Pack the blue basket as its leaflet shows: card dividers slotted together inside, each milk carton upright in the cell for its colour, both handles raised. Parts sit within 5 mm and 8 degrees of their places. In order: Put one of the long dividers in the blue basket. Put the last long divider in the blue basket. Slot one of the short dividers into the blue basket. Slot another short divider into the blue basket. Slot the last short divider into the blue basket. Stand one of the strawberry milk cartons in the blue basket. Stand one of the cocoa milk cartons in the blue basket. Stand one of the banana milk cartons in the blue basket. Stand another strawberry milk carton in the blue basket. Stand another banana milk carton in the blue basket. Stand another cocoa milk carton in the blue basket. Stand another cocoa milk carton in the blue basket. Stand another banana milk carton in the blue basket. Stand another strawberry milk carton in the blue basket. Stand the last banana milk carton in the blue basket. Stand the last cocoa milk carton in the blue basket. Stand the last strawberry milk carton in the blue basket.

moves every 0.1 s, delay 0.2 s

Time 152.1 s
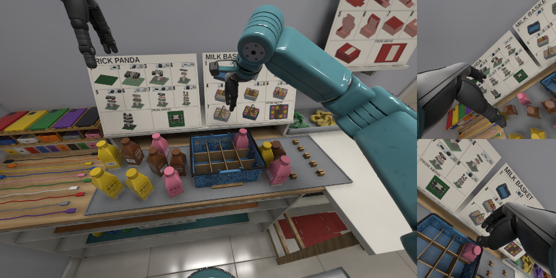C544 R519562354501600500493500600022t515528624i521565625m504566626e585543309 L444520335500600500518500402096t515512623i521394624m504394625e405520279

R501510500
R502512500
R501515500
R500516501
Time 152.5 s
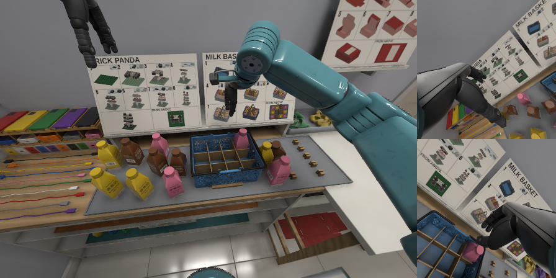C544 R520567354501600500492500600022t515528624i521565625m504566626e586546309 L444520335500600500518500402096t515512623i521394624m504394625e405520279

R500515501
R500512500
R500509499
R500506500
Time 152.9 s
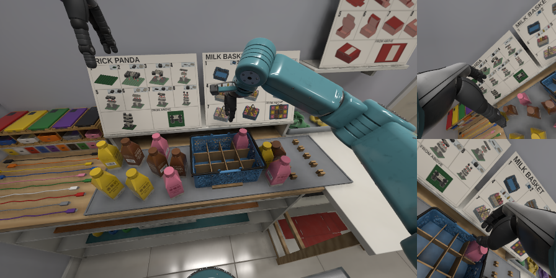C544 R520573354501600500492500600022t515528624i521565625m504566626e587550308 L444520335500600500518500402096t515512623i521394624m504394625e405520279

hold
hold
hold
R507500496501500498500t500494500i500506500m500505500
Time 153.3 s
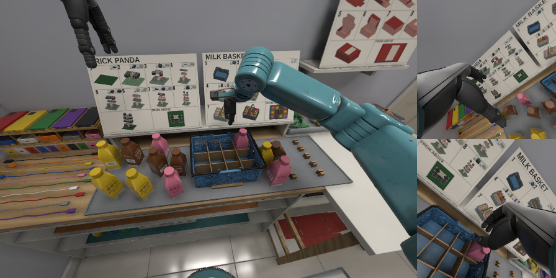C544 R520576354501600500492500600022t515528624i521565625m504566626e587551308 L444520335500600500518500402096t515512623i521394624m504394625e405520279

R514500492502500496500t500489500i500511500m500511500
R520501489503500494500t500489500i500511500m500511500
R525502487504500492500
R531502485505500491500e524495489
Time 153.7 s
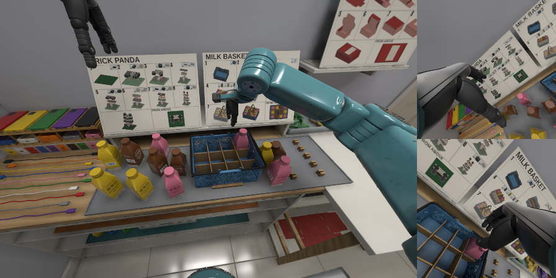C544 R523576352504600501492499600032t515523624i521570625m504570626e590551307 L444520335500600500518500402096t515512623i521394624m504394625e405520279

R535502483506500490500
R536500481506500489500t500499500
R535499480506500489500
R534502480506501489500
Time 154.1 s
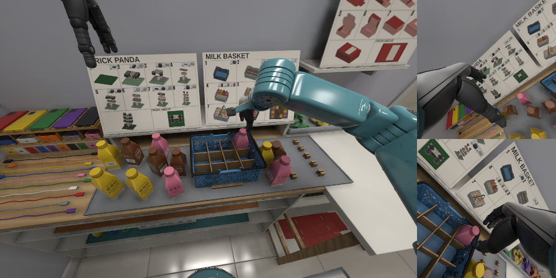C544 R536576346516598509492492599045t515517624i521577625m504577626e599549302 L444520335500600500518500402096t515512623i521394624m504394625e405520279

R534506481505501489500
R531513486504500491500
R526518493503500494500
R518522499501500496500
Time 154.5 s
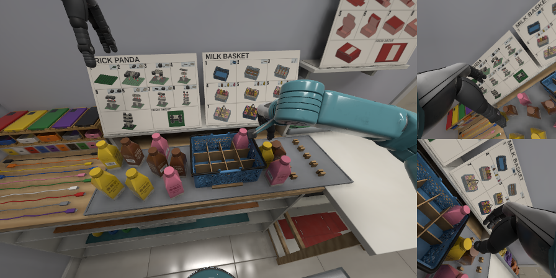C544 R551577338532593518490484598046t515516624i521577625m504577626e609549295 L444520335500600500518500402096t515512623i521394624m504394625e405520279

R511522503
R507519505
R506514504
R504509502
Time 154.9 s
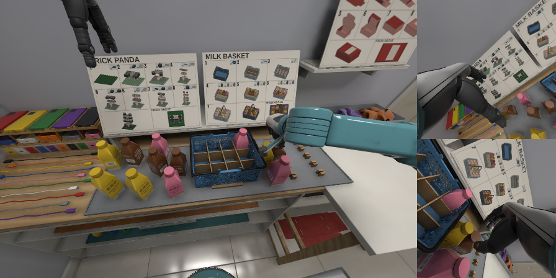C544 R559585337538590520489483598046t515516624i521577625m504577626e616552288 L444520335500600500518500402096t515512623i521394624m504394625e405520279

R502505501
R502504501
R503505501
R503506501
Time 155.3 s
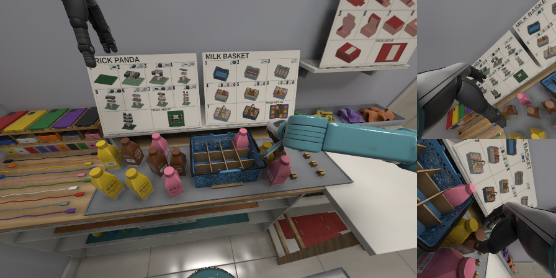C544 R561590338538590520489483598046t515516624i521577625m504577626e617553286 L444520335500600500518500402096t515512623i521394624m504394625e405520279

R502507501
R502507501
R502506501
R502504501e502497498
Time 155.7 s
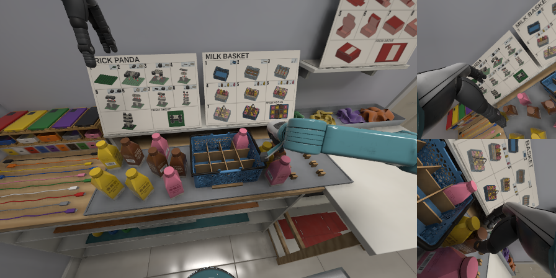C544 R562592339538590520489483598046t515516624i521577625m504577626e618554285 L444520335500600500518500402096t515512623i521394624m504394625e405520279

R501503501
hold
hold
hold
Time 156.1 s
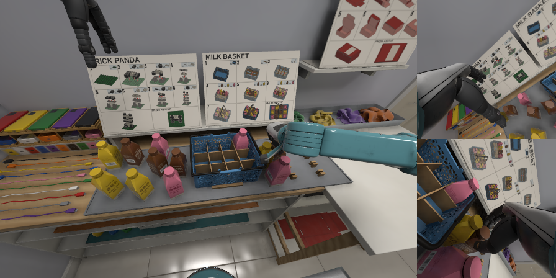C544 R563594339538590520489483598046t515516624i521577625m504577626e618554285 L444520335500600500518500402096t515512623i521394624m504394625e405520279

hold
Rt500503500i500498500m500497500
R501500500t500505500i500495500m500494500
Rt500505500
Rt500504500i500495500m500494500
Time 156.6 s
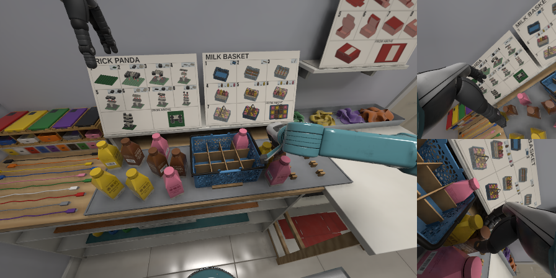C544 R563595339538590520489483598045t515516624i521577625m504577626e618554285 L444520335500600500518500402096t515512623i521394624m504394625e405520279

Rt500504500i500496500m500494500
Rt500504500i500496500m500494500
Rt500504500i500496500m500494500
Rt500504500i500496500m500494500
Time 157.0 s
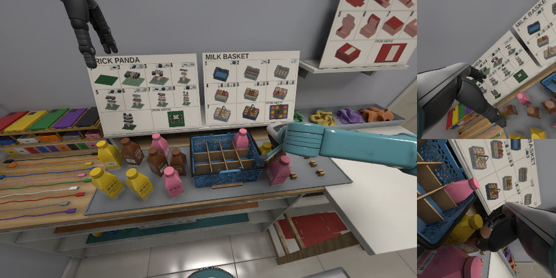C544 R563595339538590520489483598032t515522624i521570625m504568626e619554284 L444520335500600500518500402096t515512623i521394624m504394625e405520279

Rt500504500i500496500m500499499
Rt500499500i500495500m500500499
Rt500505499i500497500m500496499
Rt501517496i500491497m500492498
Rt502523493i499488496m500491497
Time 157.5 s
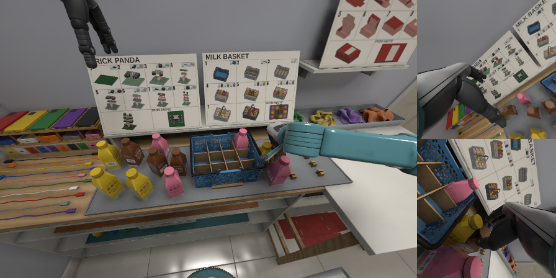C544 R563594339538590520489483598026t515524625i521566626m504565625e619554284 L444520335500600500518500402096t515512623i521394624m504394625e405520279

R500500500
Rt501522493i499488496m500490496
hold
hold
R502498501499500502500
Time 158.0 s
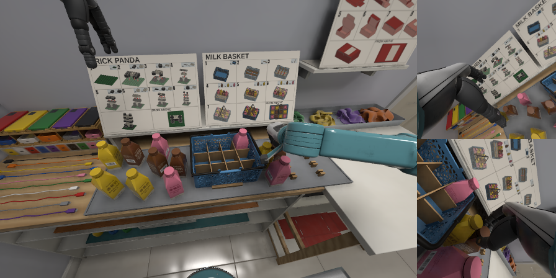C544 R563594339538590520489483598023t516526624i521565625m504564626e619554284 L444520335500600500518500402096t515512623i521394624m504394625e405520279

R503497502499500503500
R505496502498500504500
R505495503497500505500
R507494504497500506500
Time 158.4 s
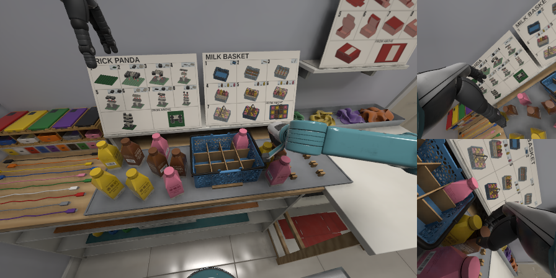C544 R564594340536591520489483598023t515526624i521565625m503564626e620553283 L444520335500600500518500402096t515512623i521394624m504394625e405520279

R507493504496500507500t502524492i500486495m501489495
R508493505496501508500t503527491i500484494m501488495
R508494505497500508500t503530490i500482494m501487495
R509494505497500507500
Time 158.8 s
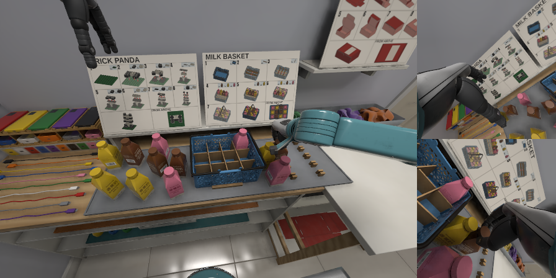C544 R566592341528595515491487599023t515527624i521565625m504564626e623550279 L444520335500600500518500402096t515512623i521394624m504394625e405520279

R510493504496500507500t503530489
R510494504496500507500
R510495504497500507500
R509496505497500507500
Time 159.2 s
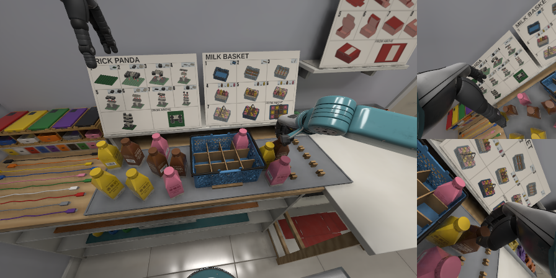C544 R570590343517598509492492599022t515527624i522565625m504564626e626548275 L444520335500600500518500402096t515512623i521394624m504394625e405520279

R508496505496500507500
R507496505497500507500
R506497504498500506500
R505498502498500504500
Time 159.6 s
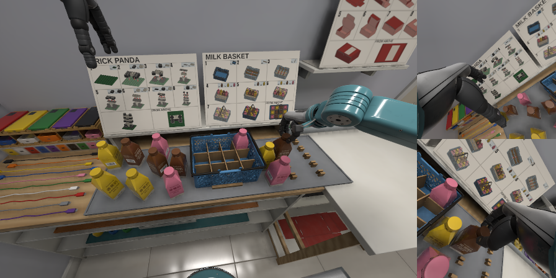C544 R573589344507600504493497600022t515527624i522565625m504564626e628546271 L444520335500600500518500402096t515512623i521394624m504394625e405520279

R504498501t503529489i498482493m501486494
R502498501499500501500
hold
hold
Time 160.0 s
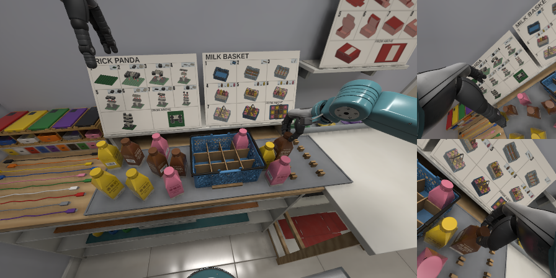C544 R575588345500600501493499600022t515527624i522565625m504564626e629545269 L444520335500600500518500402096t515512623i521394624m504394625e405520279

hold
R498498504
R496497509
R495496515
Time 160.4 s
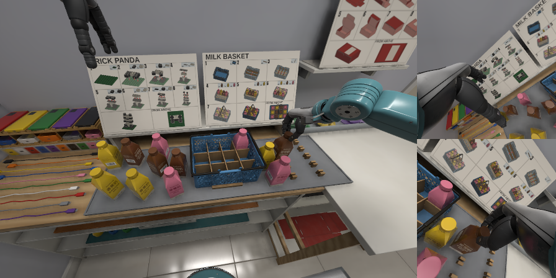C544 R575588346500600500493500600022t515527624i522565625m504564626e629545269 L444520335500600500518500402096t515512623i521394624m504394625e405520279

R493496518
R489495520
R485496521
R481497519
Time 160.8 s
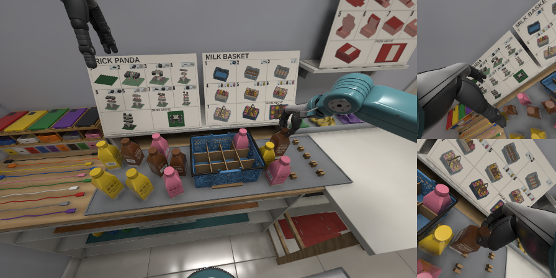C544 R573587351500600500493500600022t515527624i522565625m504564626e626547274 L444520335500600500518500402096t515512623i521394624m504394625e405520279

R478498515
R479499511
R482499509e488500514
R486500506t504529489m500485493e492498510
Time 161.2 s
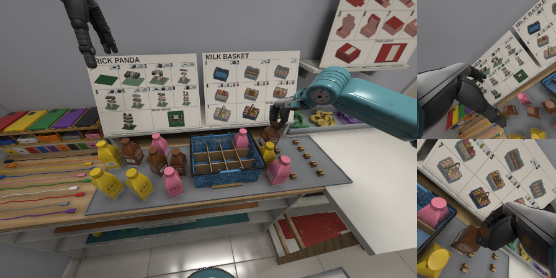C544 R566586359500600500492500600022t515527624i522565625m504564626e620549284 L444520335500600500518500402096t515512623i521394624m504394625e405520279

R490499504
hold
hold
hold
